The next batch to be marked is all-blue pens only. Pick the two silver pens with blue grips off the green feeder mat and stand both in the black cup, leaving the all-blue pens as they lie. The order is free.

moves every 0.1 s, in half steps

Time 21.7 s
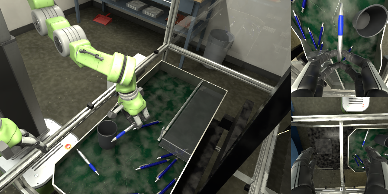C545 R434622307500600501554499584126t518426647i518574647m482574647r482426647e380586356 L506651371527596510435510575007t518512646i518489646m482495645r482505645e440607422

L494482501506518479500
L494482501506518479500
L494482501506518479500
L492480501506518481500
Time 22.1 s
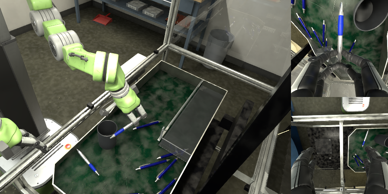C545 R434622307500600501554499584126t518426647i518574647m482574647r482426647e380586356 L505647371543590510448516584007t518512646i518489646m482495645r482505645e434614423

L490482501506518481500
L490482501506518479500
L490484501506518479500
L490484501506518481500
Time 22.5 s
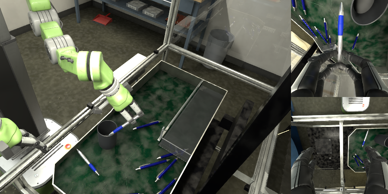C545 R434622307500600501554499584126t518426647i518574647m482574647r482426647e380586356 L504643371556582507462518591007t518512646i518489646m482495645r482505645e429620425

L490486503506518481500
L488486503506518479500
L484486502506518479500
L482488500506518479500
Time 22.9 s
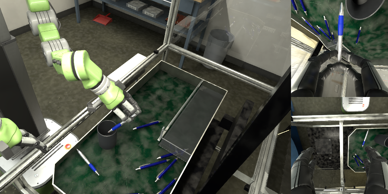C545 R434622307500600501554499584126t518426647i518574647m482574647r482426647e380586356 L502640370568573502477518596007t518512646i518489646m482495645r482505645e423626428

L482488500506518479500
L482490502506518479500
L480488502504518480500
L477490503504518480500
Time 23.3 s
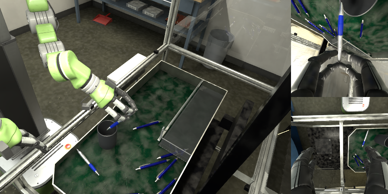C545 R434622307500600501554499584126t518426647i518574647m482574647r482426647e380586356 L498638370578563495493517598007t518512646i518489646m482495645r482505645e417632433

L477490503506518479500
L479492504506518479500
L477492503506518479500
L477494503506518481500
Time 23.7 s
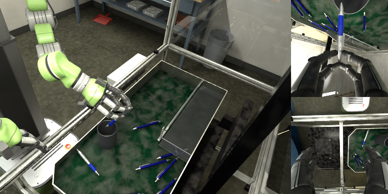C545 R434622307500600501554499584126t518426647i518574647m482574647r482426647e380586355 L494636370585551488508511599007t518512646i518489646m482495645r482505645e411638439

L475496505506518481500
L475498505504518480500
L477498505504516480500
L479498506504514482500
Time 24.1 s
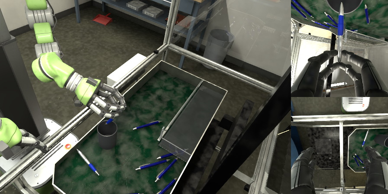C545 R434622307500600501554499584126t518426647i518574647m482574647r482426647e380586355 L489635370589540479521506598007t518512646i518489646m482495645r482505645e406643447

L479500504504514484500
L483500504504512486500
L486498502503508490500
L488498503501506492500
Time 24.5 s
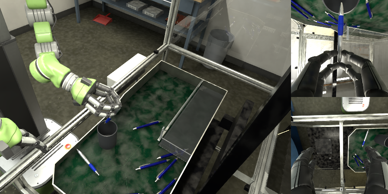C545 R434622307500600501554499584126t518426647i518574647m482574647r482426647e381586355 L486635370590533473529501596007t518512646i518489646m482495645r482505645e403645452

L492500503501504494500
L495500506500504496500
hold
Le503508494
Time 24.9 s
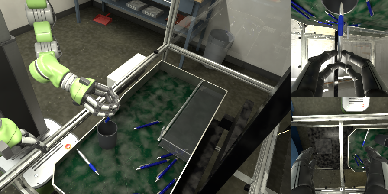C545 R434622307500600501554499584126t518426647i518574647m482574647r482426647e381586355 L485635370591531471531500595007t518512646i518489646m482495645r482505645e402646455

hold
hold
L498500502
L496504502
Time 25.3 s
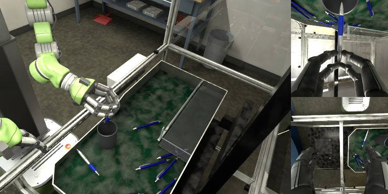C545 R434622307500600501554499584126t518426647i518574647m482574647r482426647e381586355 L485635370591531471531500595007t518512646i518489646m482495645r482505645e403647454

L496510504
L496516504
L496522504
L496524504
